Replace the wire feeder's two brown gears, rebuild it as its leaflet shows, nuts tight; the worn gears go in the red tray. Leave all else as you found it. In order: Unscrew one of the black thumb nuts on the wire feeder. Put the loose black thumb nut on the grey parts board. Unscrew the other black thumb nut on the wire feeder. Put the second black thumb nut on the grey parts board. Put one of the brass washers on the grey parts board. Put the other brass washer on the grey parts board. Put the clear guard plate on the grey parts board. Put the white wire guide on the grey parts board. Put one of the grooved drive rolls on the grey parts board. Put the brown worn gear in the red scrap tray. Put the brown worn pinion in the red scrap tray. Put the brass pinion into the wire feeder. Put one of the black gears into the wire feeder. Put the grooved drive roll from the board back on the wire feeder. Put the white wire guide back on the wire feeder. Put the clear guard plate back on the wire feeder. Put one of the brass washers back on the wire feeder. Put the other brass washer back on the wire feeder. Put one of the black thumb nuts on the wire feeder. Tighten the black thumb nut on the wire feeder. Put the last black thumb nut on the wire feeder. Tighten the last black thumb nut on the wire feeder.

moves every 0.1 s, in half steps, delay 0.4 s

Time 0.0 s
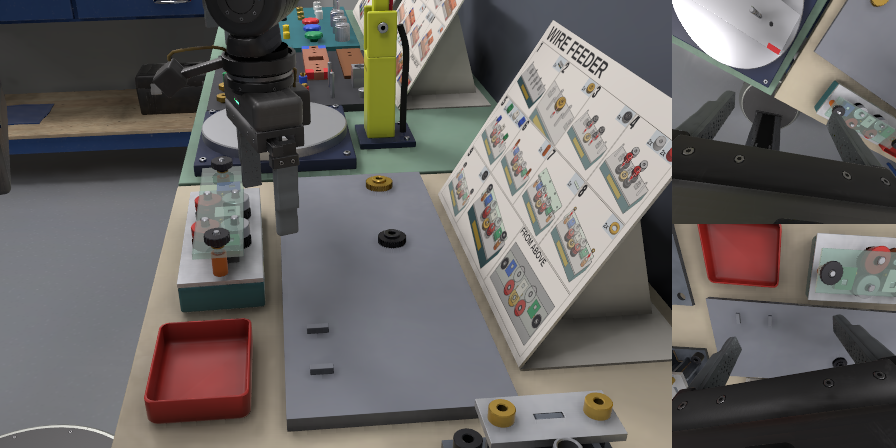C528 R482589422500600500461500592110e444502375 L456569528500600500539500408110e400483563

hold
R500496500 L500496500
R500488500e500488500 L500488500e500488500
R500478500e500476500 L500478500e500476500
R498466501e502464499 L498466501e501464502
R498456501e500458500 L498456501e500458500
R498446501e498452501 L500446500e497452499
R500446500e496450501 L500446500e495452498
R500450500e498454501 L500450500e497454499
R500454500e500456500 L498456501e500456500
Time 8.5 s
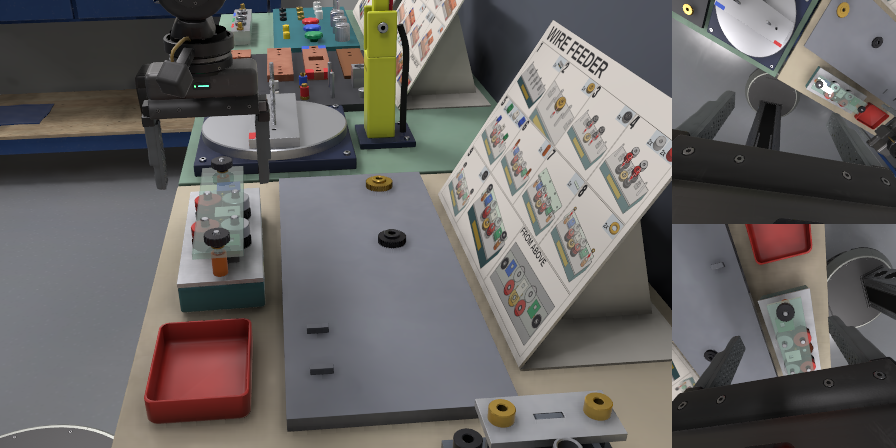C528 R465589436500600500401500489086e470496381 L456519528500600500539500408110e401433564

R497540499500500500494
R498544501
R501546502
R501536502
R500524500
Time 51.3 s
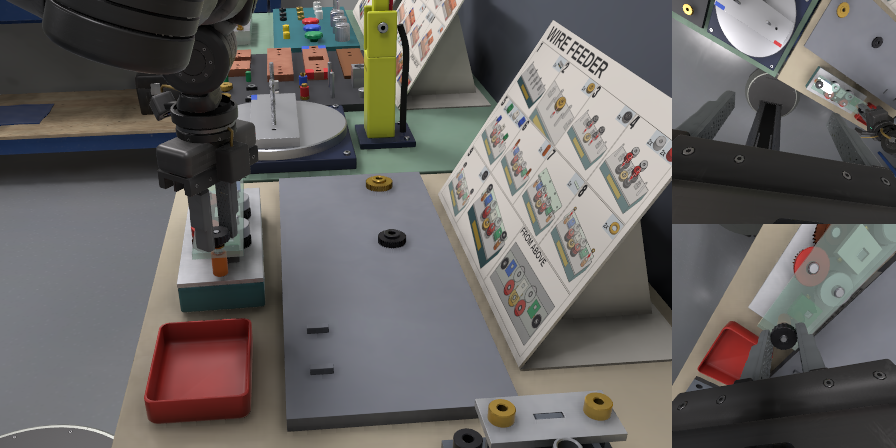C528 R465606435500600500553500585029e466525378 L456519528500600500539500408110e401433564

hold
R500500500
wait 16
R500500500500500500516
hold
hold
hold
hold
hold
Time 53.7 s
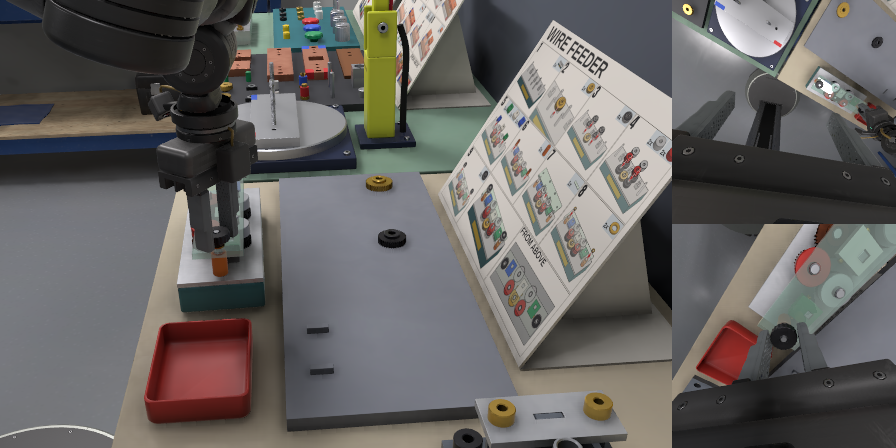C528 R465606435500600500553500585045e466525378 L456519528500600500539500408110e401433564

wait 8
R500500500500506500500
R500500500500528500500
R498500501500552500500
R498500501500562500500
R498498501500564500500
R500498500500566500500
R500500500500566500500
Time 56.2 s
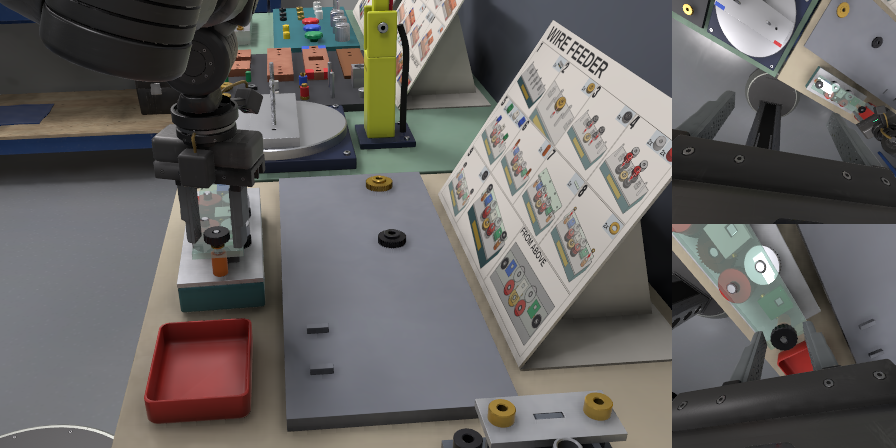C528 R465606436499600500594501467045e465526377 L456519528500600500539500408110e401433564

R500500500498566501500
R499500503499564498500
R499500503499564498500
R498500501500564500500
R500500500500566500500
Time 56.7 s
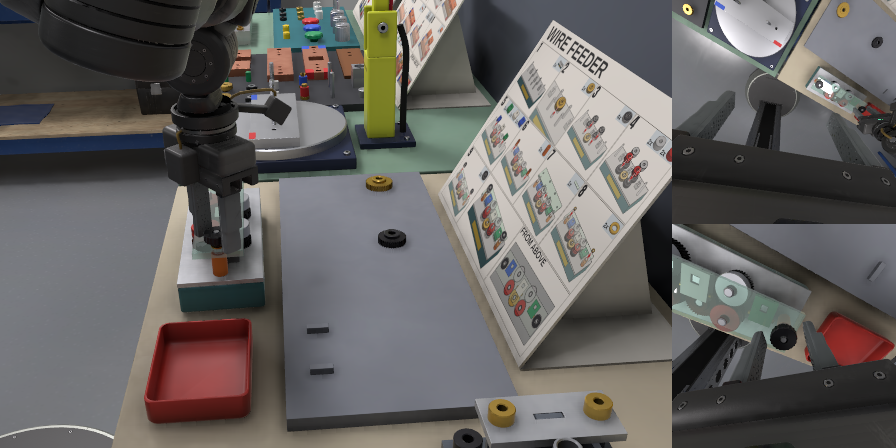C528 R465606436499600500561501421045e466525378 L456519528500600500539500408110e401433564

R500500500500566500500
R500498500500564500500
R500498500500564500500
R500500500500566500500
R500500500500566500500
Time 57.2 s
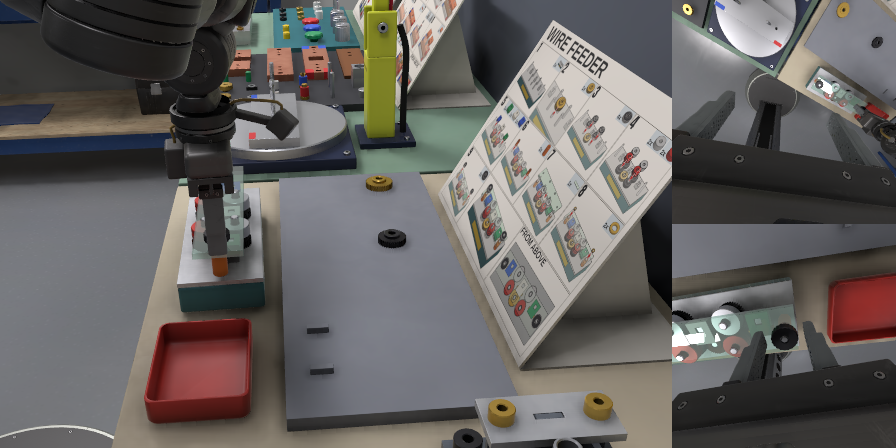C528 R465606436500600500507500400045e466525378 L456519528500600500539500408110e401433564

R499500498500560500500
R499500498500538500500
hold
hold
hold
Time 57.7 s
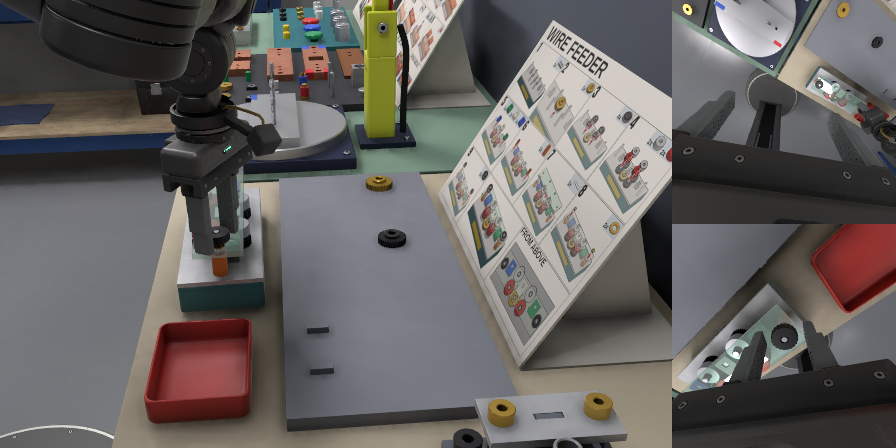C528 R465606436500600500452500412045e465525378 L456519528500600500539500408110e401433564

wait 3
R501498502500500500497
hold
R498500501
R498500501500500500497
hold
R500500500500500500497
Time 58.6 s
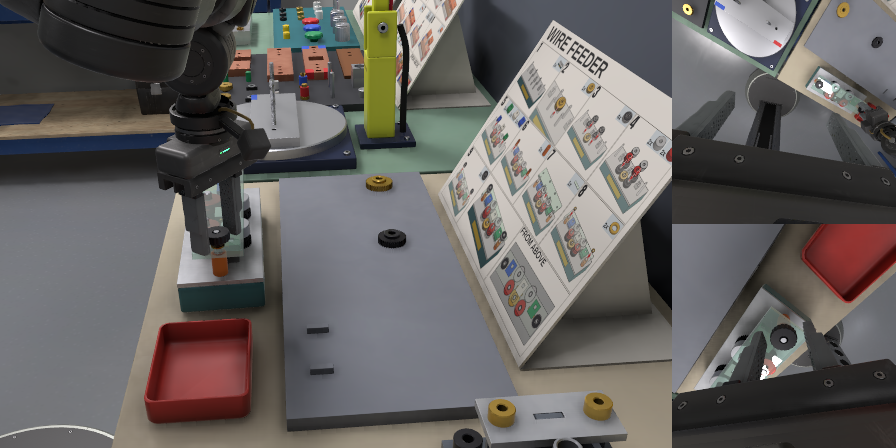C528 R465606436500600500447500415045e465525378 L456519528500600500539500408110e401433564

hold
R500500500500500500497
hold
R500500500500500500497
hold
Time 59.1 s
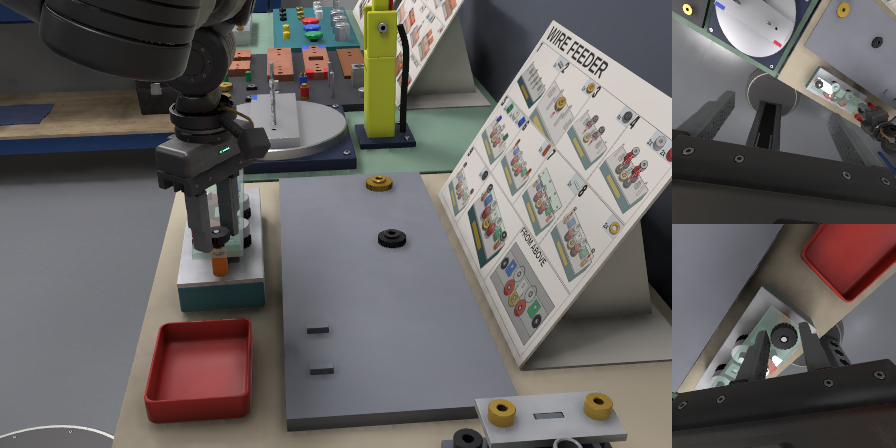C528 R465606436500600500447500415035e465526378 L456519528500600500539500408110e401433564

R500500500500500500497
hold
R500498500500500500497
hold
hold
hold
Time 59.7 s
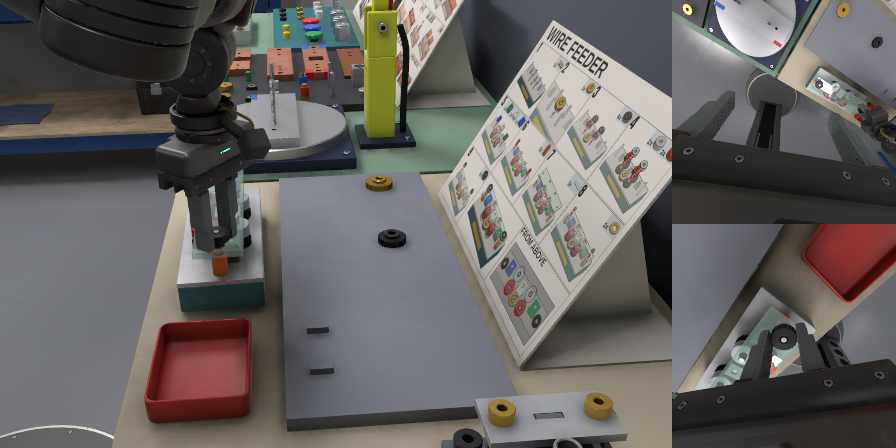C528 R465606436500600500447500415029e465526377 L456519528500600500539500408110e401433564

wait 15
R500498500500492500500
R500498500500464500500
R500498500500434500500
R500498500500418500500
R500498500500414500500
R500498500500416500500
R500498500500416500500
R500498500500416500500
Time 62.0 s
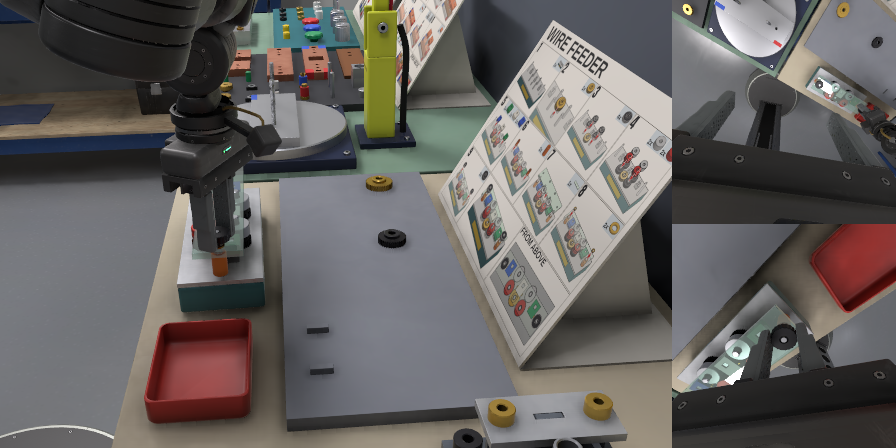C528 R465606436500600500475500403029e465525378 L456519528500600500539500408110e401433564

R500498500500416500500
R498498501500416500500
R498498501500416500500
R498498501500416500500
R498498501500414500500
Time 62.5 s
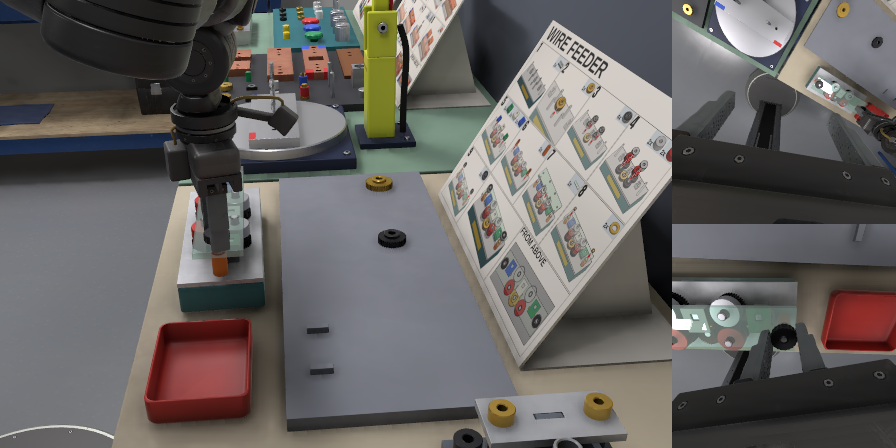C528 R465606436500600500548500412029e466525378 L456519528500600500539500408110e401433564

R498498501500416500500
R498498501501416502500
R498498501501416502500
R498498501500416500500
R498498501500416500500
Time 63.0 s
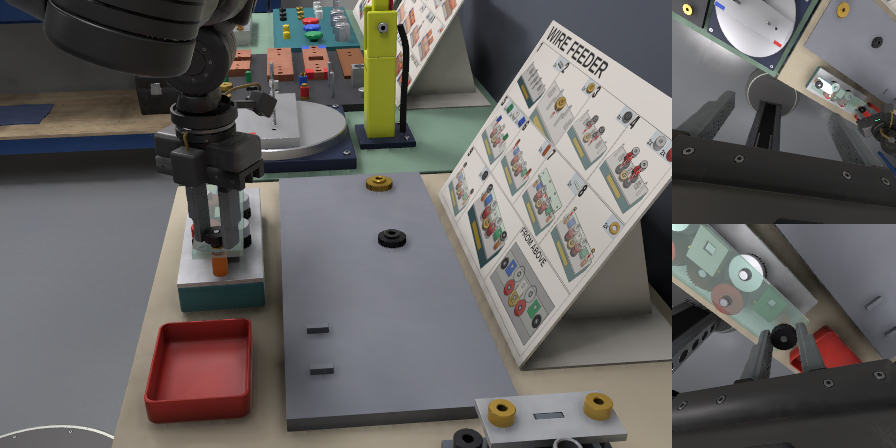C528 R465606436500600500595500469029e466525378 L456519528500600500539500408110e401433564

R500498500500416500500
R500498500501416502500
R500498500500416500500
R500498500500424500500
R500500500500452500500
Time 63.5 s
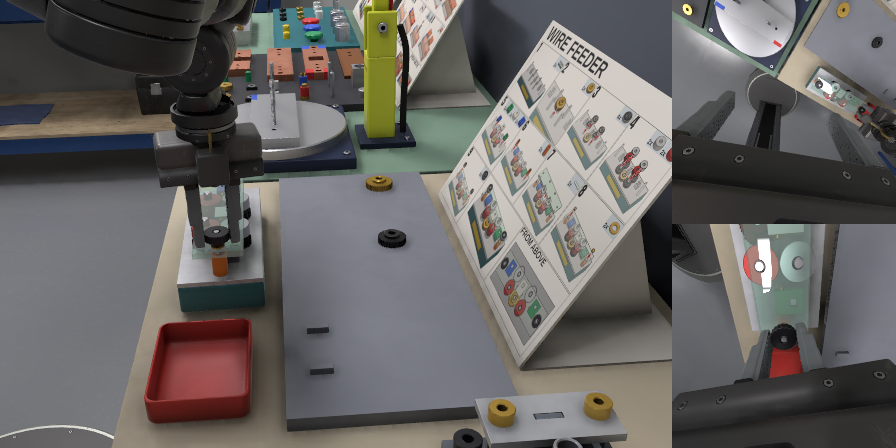C528 R465606435500600499591500542029e466525378 L456519528500600500539500408110e401433564

hold
hold
hold
R500500500500500500500
hold
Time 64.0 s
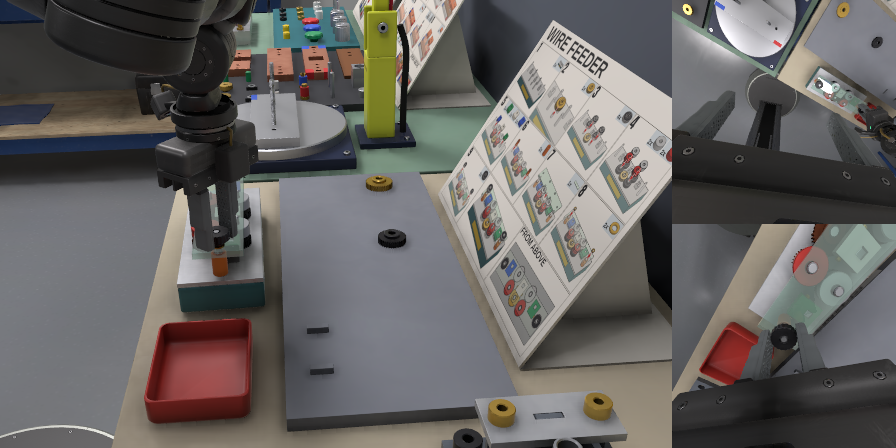C528 R465606435500600500553500585029e466525378 L456519528500600500539500408110e401433564

R500498500
Re503490501
R500500500e500500500
hold
hold
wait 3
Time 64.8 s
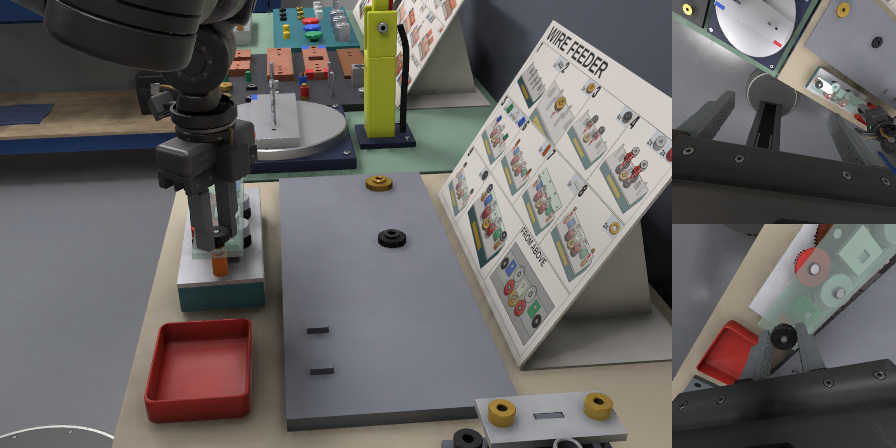C528 R465606435500600499553501585029e466525378 L456519528500600500539500408110e401433564

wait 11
R500500500500500500516
hold
hold
hold
hold
hold
hold
hold
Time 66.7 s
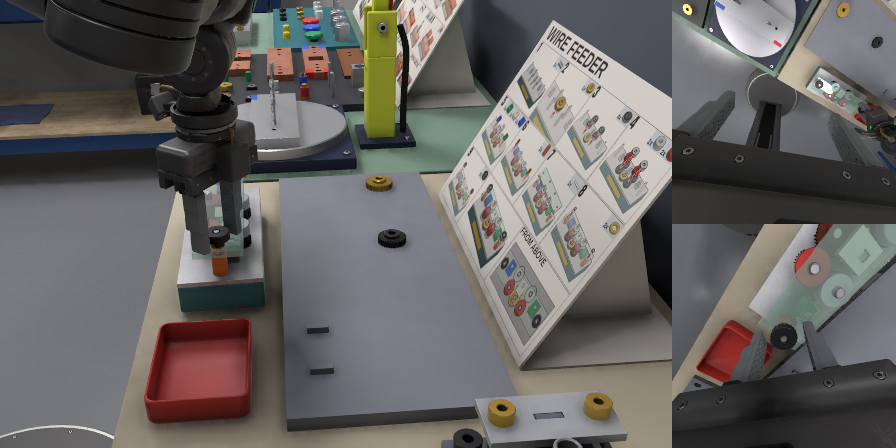C528 R465606435500600499553500585045e466525378 L456519528500600500539500408110e401433563

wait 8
R498498501e503492501
hold
hold
R500500500e503492501
hold
hold
hold
R500500500500504500500
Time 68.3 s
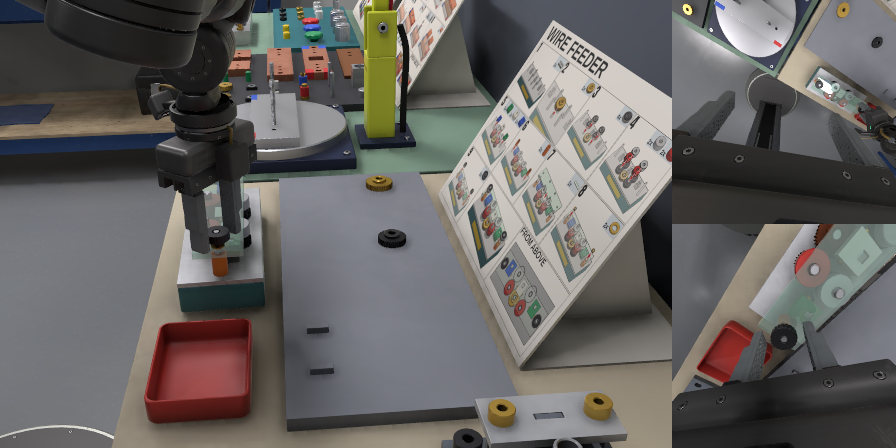C528 R464606435500600499553501585045e467523378 L456519528500600500539500408110e401433564

R500500500500526500500
R500500500500550500500
R498500501500564500500
R498498501500566500500
R498498501500564500500
R500500500500564500500
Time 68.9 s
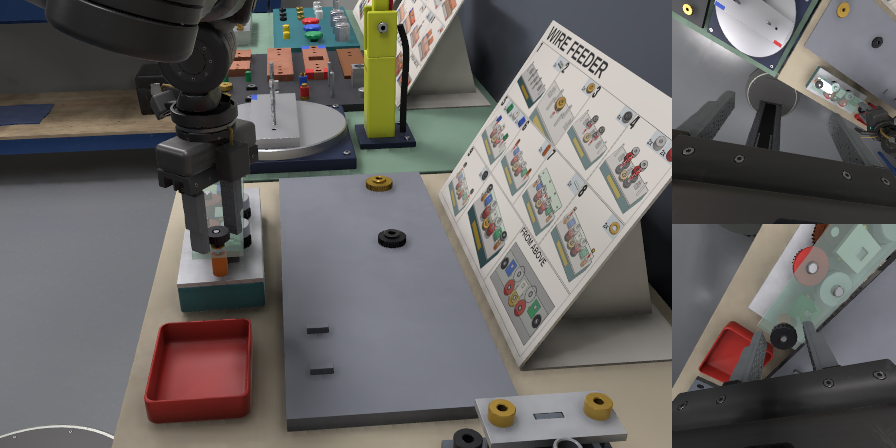C528 R465606435500600499562501578045e467523378 L456519528500600500539500408110e401433564

R500500500500564500500
R500500500500566500500
R500500500500566500500
R500500500500564500500
R500500500500564500500
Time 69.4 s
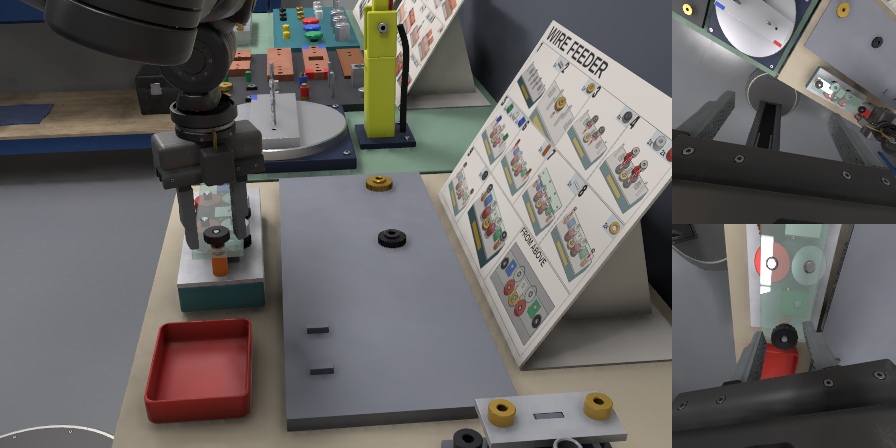C528 R464606436499600500595501531045e466523378 L456519528500600500539500408110e401433564

R498500501500564500500
R498498501500564500500
R500498500500564500500
R500500500498566501500
R500500500498566501500
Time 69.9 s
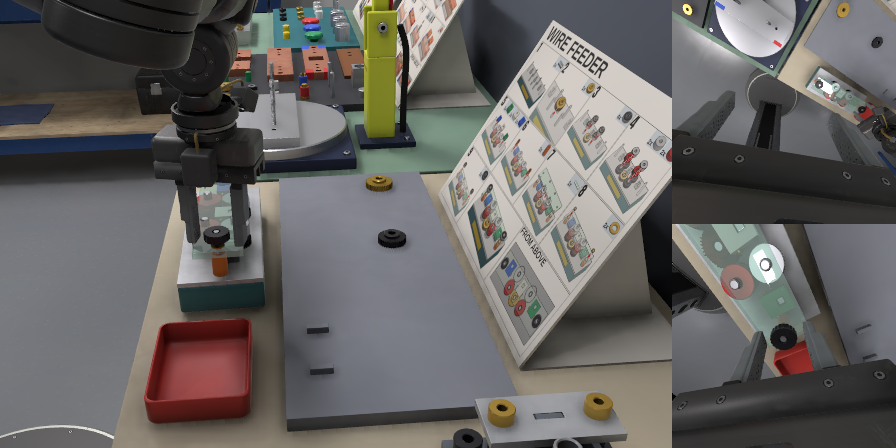C528 R465606436499600500596501474045e466524378 L456519528500600500539500408110e401433564

R498500501500566500500
R498500501499564498500
R500500500499564498500
R500500500500566500500
R500500500500566500500
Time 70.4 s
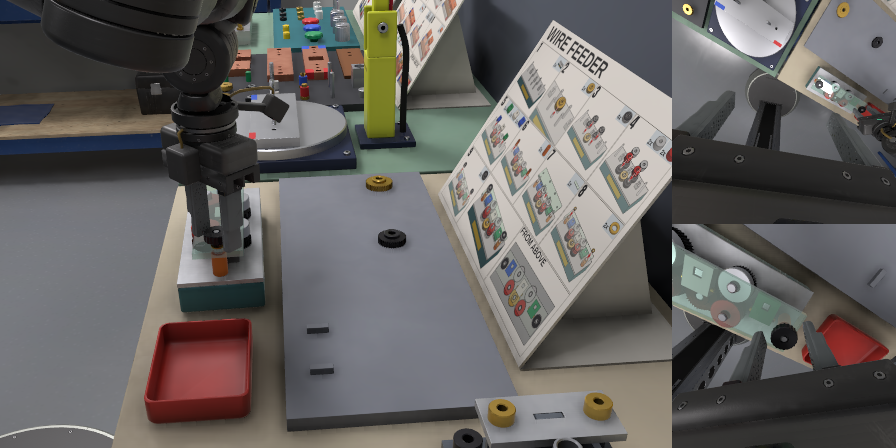C528 R465606436499600500566501425045e466524378 L456519528500600500539500408110e401433564

R500500500500564500500
R501498502500564500500
R500498500500566500500
R500500500500564500500
R500500500500566500500
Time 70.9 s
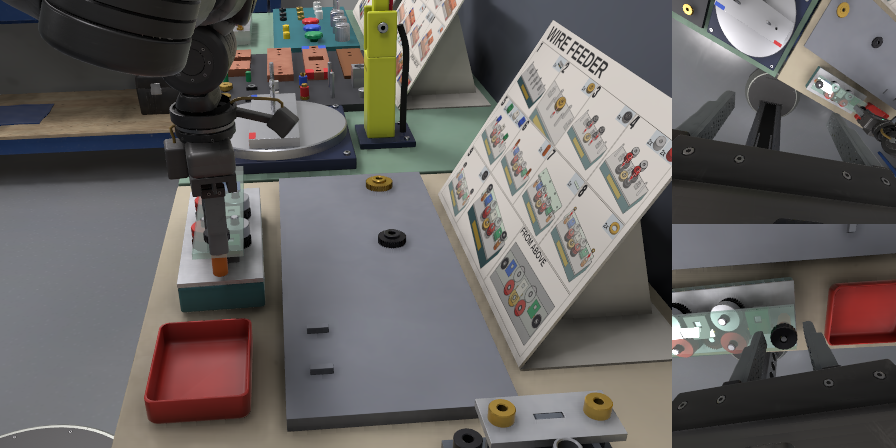C528 R464606435500600500514500401045e466525378 L456519528500600500539500408110e401433564

R500500500500562500500
R500500500500540500500
hold
hold
hold
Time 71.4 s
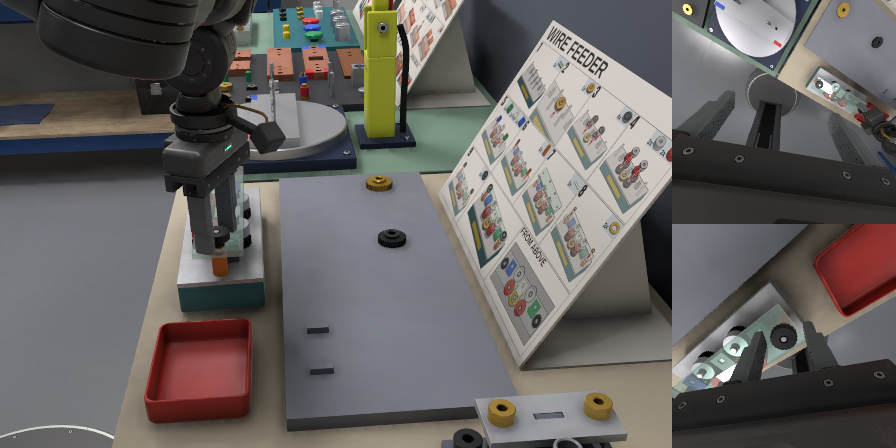C528 R465606436500600501457500410045e465525377 L456519528500600500539500408110e401433564

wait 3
R500500500500500500497
hold
hold
R498498501500500500497
hold
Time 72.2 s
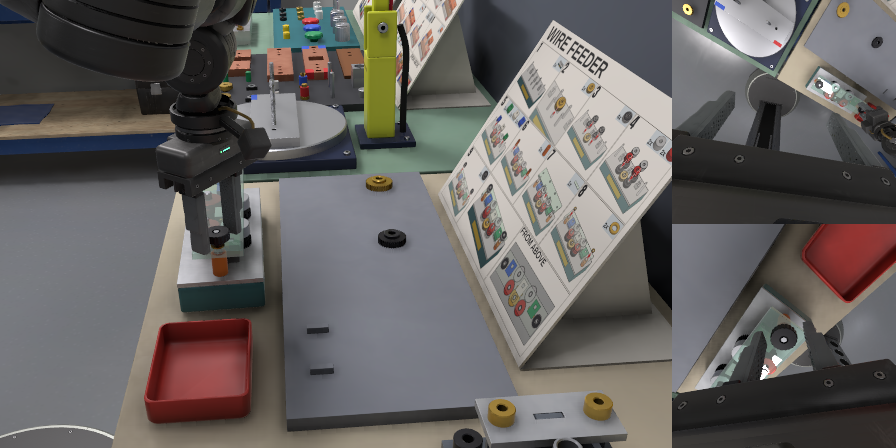C528 R465606435500600501447500415045e465525377 L456519528500600500539500408110e401433564

R501500502500500500497
R501500502
R500500500500500500497
hold
R500500500500500500497
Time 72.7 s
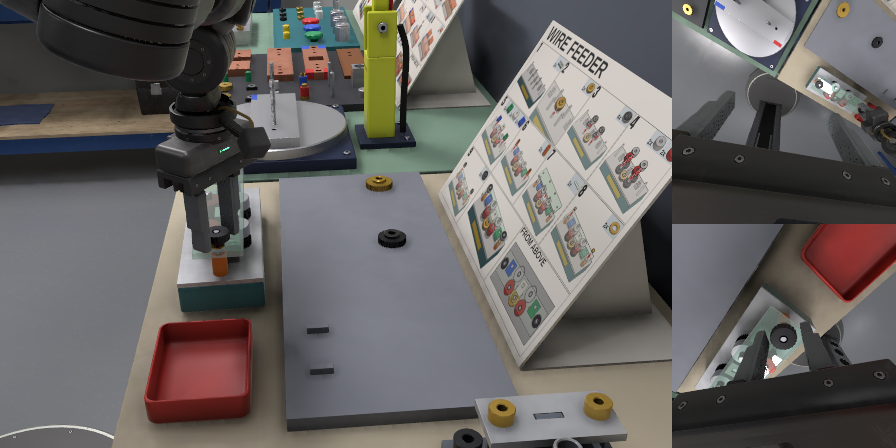C528 R465606436500600501447500415036e465525377 L456519528500600500539500408110e401433564

hold
R498500501500500500497
hold
R500500500500500500497
hold
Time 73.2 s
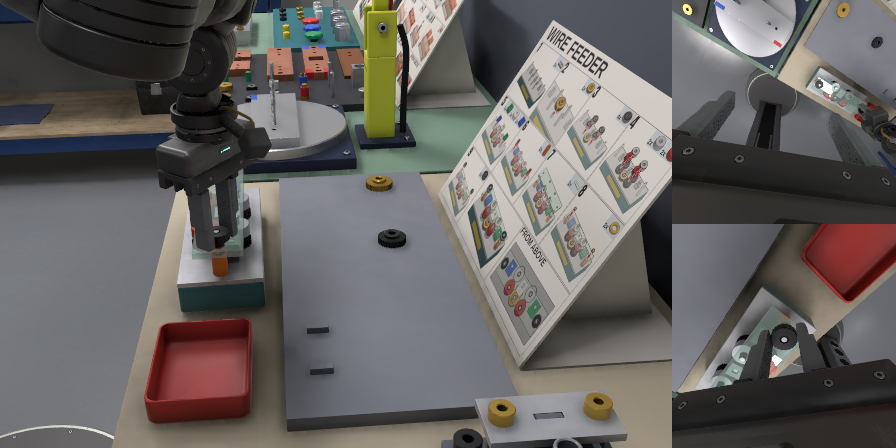C528 R465606435500600501447500415029e465525377 L456519528500600500539500408110e401433564

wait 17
R500500500500482500500
R498500501500450500500
R498498501500426500500
R498498501500418500500
R498498501500416500500
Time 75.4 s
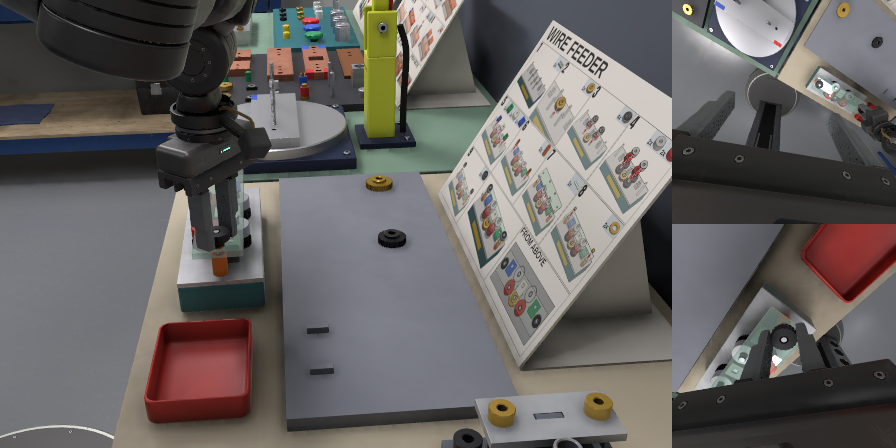C528 R465606435500600500451500413029e465525377 L456519528500600500539500408110e401433564

R498498501500416500500
R498498501500414500500
R498498501500416500500
R500498500500416500500
R500498500500416500500
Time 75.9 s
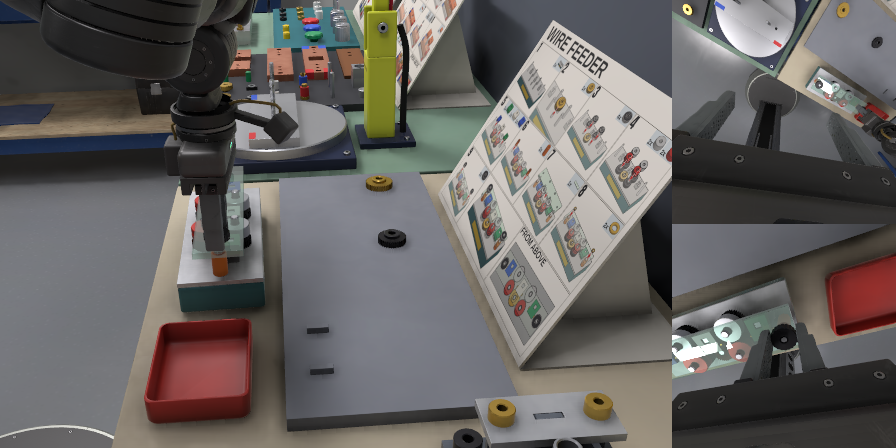C528 R465606436500600500518500402029e466525378 L456519528500600500539500408110e401433564

R500498500500416500500
R498498501500416500500
R498498501500416500500
R498498501500416500500
R500498500500416500500
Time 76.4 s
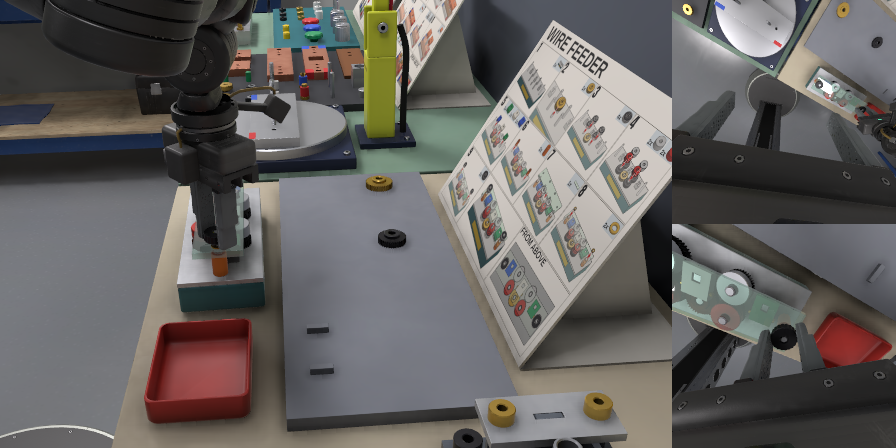C528 R465606436500600500580500441029e466525378 L456519528500600500539500408110e401433564

R500498500500416500500
R500498500500414500500
R500498500500416500500
R500498500500416500500
R500498500500416500500
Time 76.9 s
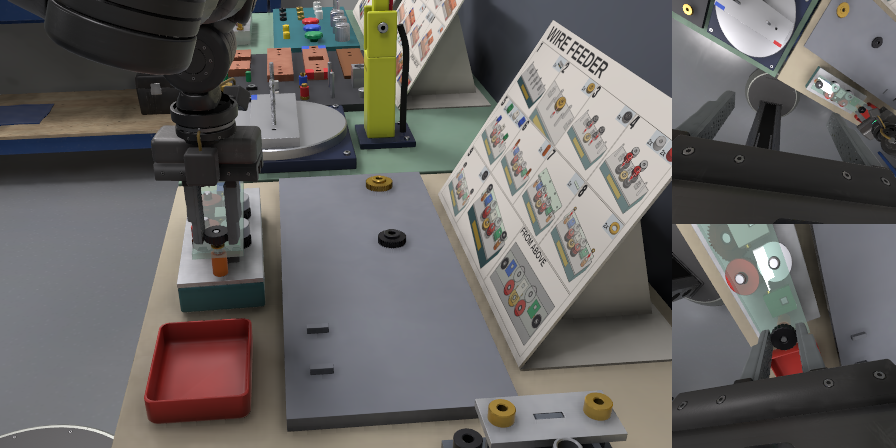C528 R465606436500600499599500511029e466525378 L456519528500600500539500408110e401433564

R500498500500416500500
R500498500500434500500
R500500500500466500500
R500500500500490500500
hold
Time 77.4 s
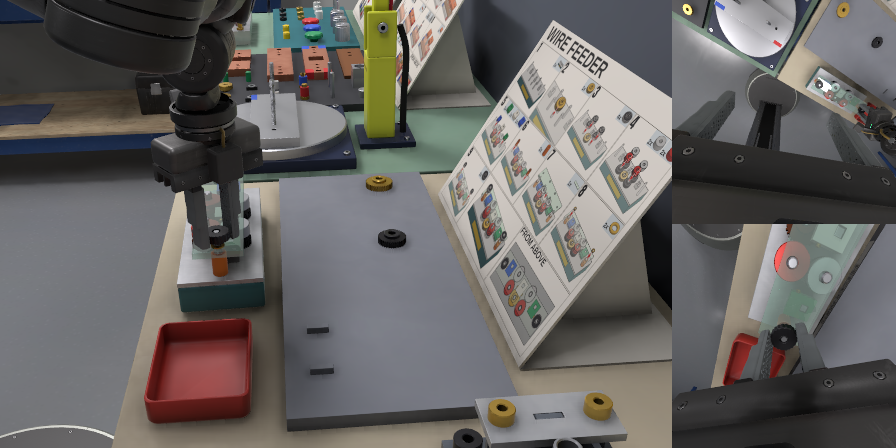C528 R464606436500600500565500576029e466525378 L456519528500600500539500408110e401433564

hold
hold
hold
R500498500
Re503490501
R500500500e500500500
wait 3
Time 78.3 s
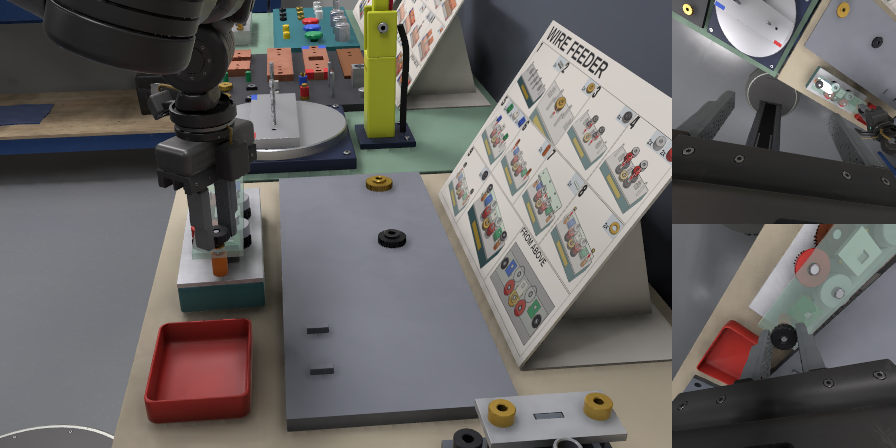C528 R464606436500600500553500585029e466524378 L456519528500600500539500408110e401433564

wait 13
R500500500500500500516
hold
hold
hold
hold
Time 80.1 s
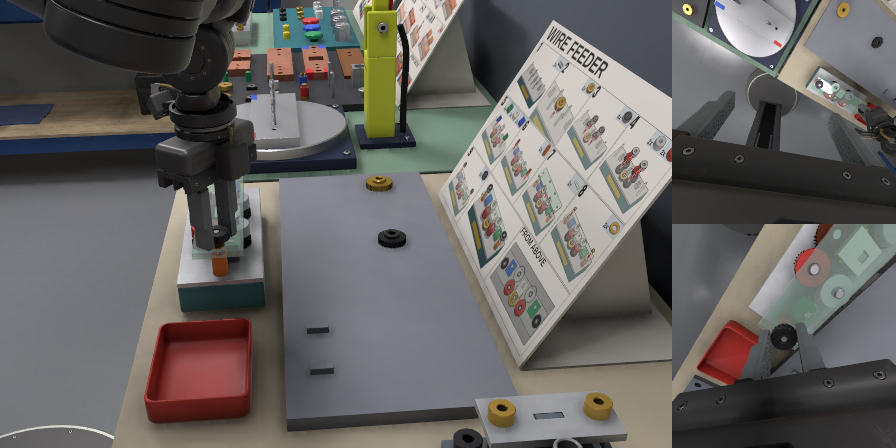C528 R464606436500600500553500585029e466525378 L456519528500600500539500408110e401433564

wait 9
R500500500500506500500
R500500500500528500500
R500500500500552500500
R498498501500562500500
R498498501500566500500
R500500500500566500500
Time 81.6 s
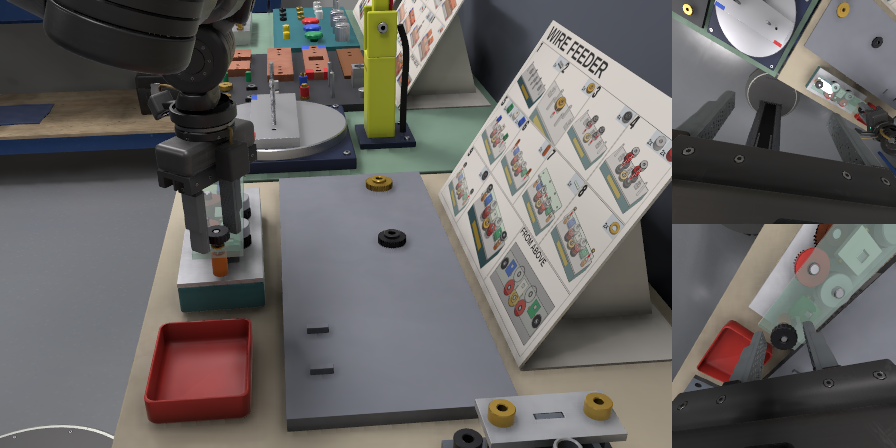C528 R465606435500600500556500583045e466525378 L456519528500600500539500408110e401433564

R500500500500566500500
R500500500500566500500
R498500501500564500500
R498500501500564500500
R500500500500564500500
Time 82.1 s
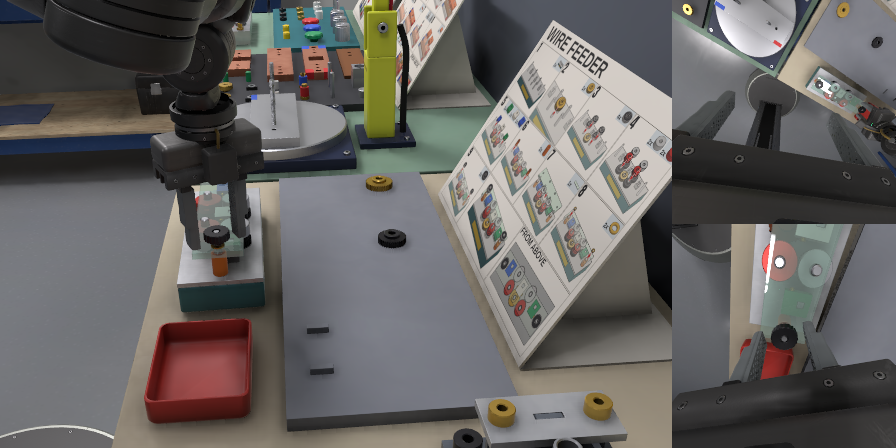C528 R465606435500600500591500541045e466525378 L456519528500600500539500408110e401433564

R500500500500566500500
R500500500500566500500
R500498500500566500500
R500498500500564500500
R500500500500564500500
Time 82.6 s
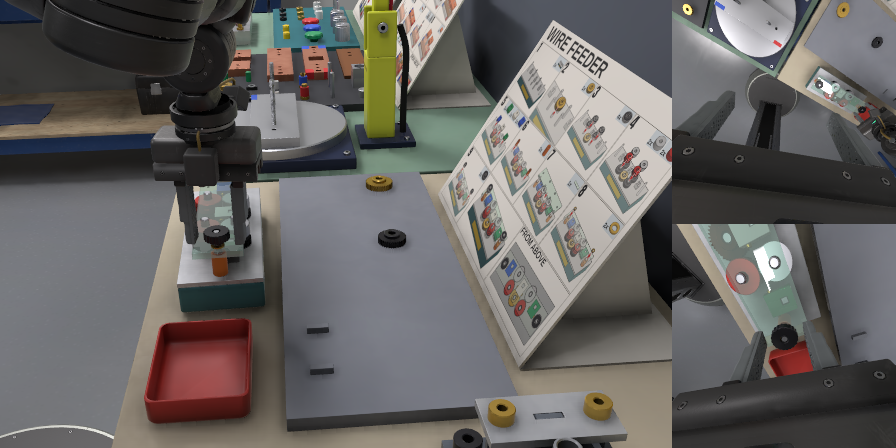C528 R465606435500600500599500484045e466525378 L456519528500600500539500408110e401433564

R498500501498566501500
R498500501498566501500
R501500502500566500500
R500500500500564500500
R500500500500566500500
